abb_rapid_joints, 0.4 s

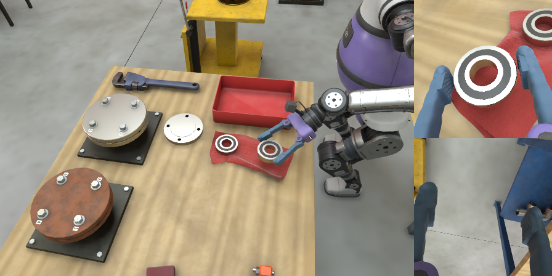R joints 119 9 -91 81 -62 98 -106, 445 6 201, 0 0 -100, 0 100 0, 100. L joints 60 110 -72 110 -139 35 68, 434 692 73, 72 47 -51, 54 -84 0, 76. Torso joints 160. Camera 455 1271 809, 17 -62 -77, -98 -20 -6
T_ROB_R: MoveAbsJ [118.7,9.0,-90.6,80.7,-62.4,98.1,-106.5], vmax, fine, tool0;
T_ROB_R: g_MoveTo 100.0;
T_ROB_L: MoveAbsJ [59.8,110.0,-71.9,109.6,-138.7,35.4,67.6], vmax, fine, tool0;
T_ROB_L: g_MoveTo 76.1;
Set_torso [160.5];

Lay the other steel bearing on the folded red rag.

T_ROB_R: MoveAbsJ [118.7,9.1,-90.6,80.9,-62.5,98.1,-106.4], vmax, fine, tool0;
T_ROB_L: MoveAbsJ [62.5,110.1,-81.2,113.6,-151.7,34.3,79.1], vmax, fine, tool0;
T_ROB_L: g_MoveTo 54.6;
